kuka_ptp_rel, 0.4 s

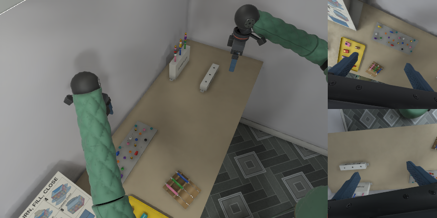R joints -22 72 44 124 87 -116 23, 478 -629 447, 0 0 -100, 1 100 0, 110. L joints 71 0 -51 70 56 -116 55, 889 -149 421, 0 0 -100, 0 -100 0, 110. Torso joints 834. Base. Camera 501 206 1123, 22 -56 -80, -94 -33 -2

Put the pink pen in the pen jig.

R: PTP_REL {A1 3.17, A2 -1.48, A3 -4.91, A4 0.02, A5 -1.98, A6 0.30, A7 3.25}
